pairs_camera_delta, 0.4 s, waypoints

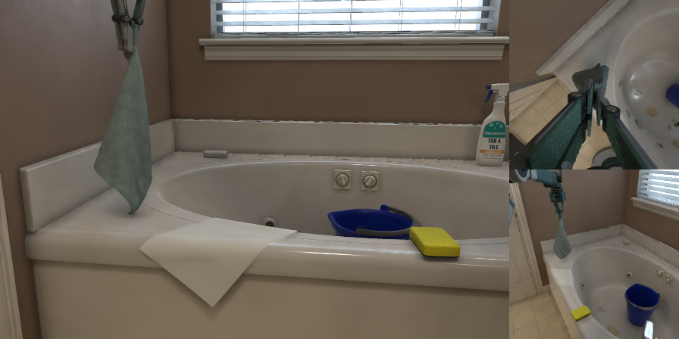R -296 -300 998, -10 96 27, 76 -10 64, 4. Camera 847, 0 -97 -23

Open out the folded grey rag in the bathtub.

position x=+7 y=-63 z=-15 rotation rx=-0.7 ry=+6.3 rz=-0.6 grip=-2
